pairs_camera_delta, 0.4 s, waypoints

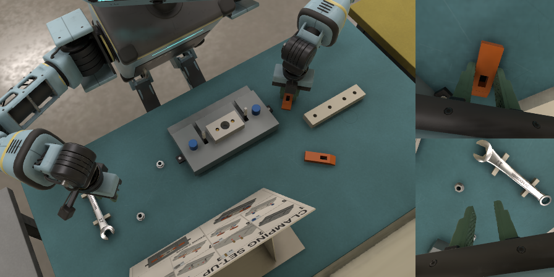R -253 143 918, 7 44 90, -98 -15 15, 28. L 253 -135 1146, 7 43 90, 97 19 -16, 28. Base. Camera 1002, -6 -43 -90

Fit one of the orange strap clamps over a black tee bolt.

R: position x=+0 y=+0 z=+0 | L: position x=-19 y=-27 z=-76 rotation rx=+0.2 ry=+2.2 rz=+4.6 grip=-5
